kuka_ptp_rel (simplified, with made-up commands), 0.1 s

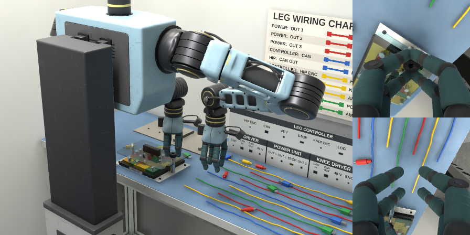R joints 58 59 -99 137 -129 78 66, 268 -167 101, 1 0 -100, -96 -29 -1, 20, tips 19 -18 131, 19 18 131, -19 18 131, -19 -18 131. L joints 64 20 -105 114 -122 80 -47, 283 7 80, 0 0 -100, -83 -56 0, 0, tips 19 4 129, 19 -5 130, -19 -4 130, -19 5 130. Torso joints 853. Base. Camera -854 -944 787, 72 59 -37, 64 -77 1

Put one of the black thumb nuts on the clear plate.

R: GRIP(20.3)
L: PTP_REL {A1 -0.17, A2 -0.06, A3 -0.20, A4 -0.27, A5 -0.22, A6 -0.24, A7 -0.04}
